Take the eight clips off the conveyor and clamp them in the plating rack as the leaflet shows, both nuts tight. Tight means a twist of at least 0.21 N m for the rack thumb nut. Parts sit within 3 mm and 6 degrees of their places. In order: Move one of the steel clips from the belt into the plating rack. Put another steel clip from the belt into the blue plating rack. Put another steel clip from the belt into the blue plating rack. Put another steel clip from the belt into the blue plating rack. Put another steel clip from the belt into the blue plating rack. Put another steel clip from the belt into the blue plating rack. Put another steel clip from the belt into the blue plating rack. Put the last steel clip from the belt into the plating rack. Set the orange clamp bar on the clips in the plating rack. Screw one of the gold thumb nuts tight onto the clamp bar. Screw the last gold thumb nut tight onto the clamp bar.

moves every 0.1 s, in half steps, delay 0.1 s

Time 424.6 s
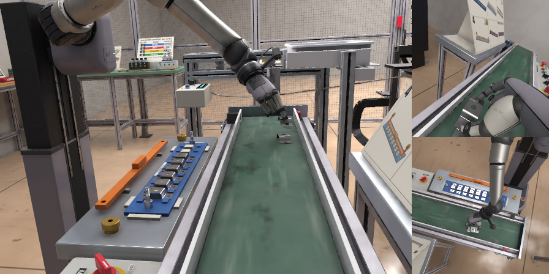C515 R542544452548588499499500400031t513510605i512570605m505538553r491536547e461461473

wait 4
R499498502498500499500
hold
R497498503
hold
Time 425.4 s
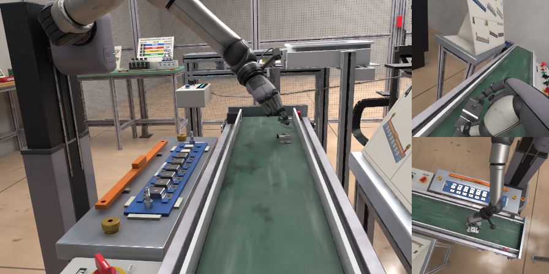C515 R542544452548588499499499400031t513510605i512570605m505538553r491536547e461461473

hold
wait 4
R499496502502500499500
hold
hold
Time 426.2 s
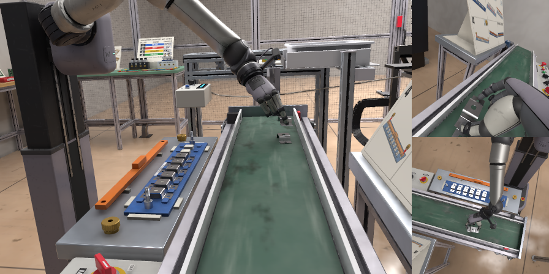C515 R542544452548588499499500400031t513510605i512570605m505538553r491536547e461461473

R499498502
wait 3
R499498502499500502500
hold
hold
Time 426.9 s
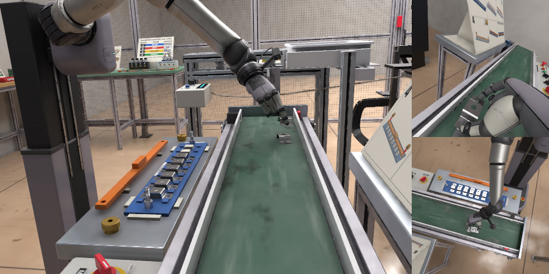C515 R542544452548588499498500400031t513510605i512570605m505538553r491536547e461461473

hold
hold
R499496502
R499496502499500498500
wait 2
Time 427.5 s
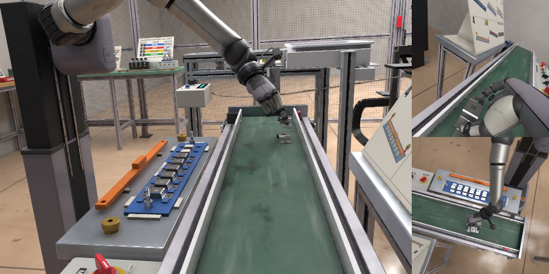C515 R542544452548588499498500400031t513510605i512570605m505538553r491536547e461461473

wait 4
R499498502502498499500
hold
R499498502500498500500
hold
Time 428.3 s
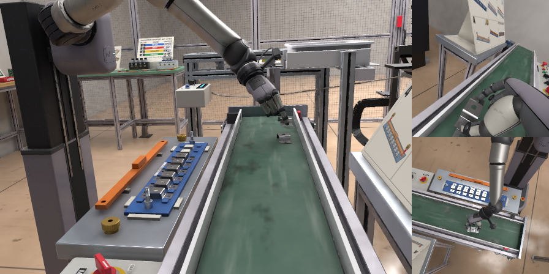C515 R542544452548588500499500400031t513510605i512570605m505538553r491536547e461461473

hold
R497498503
R497498503500502500500
hold
R499496502
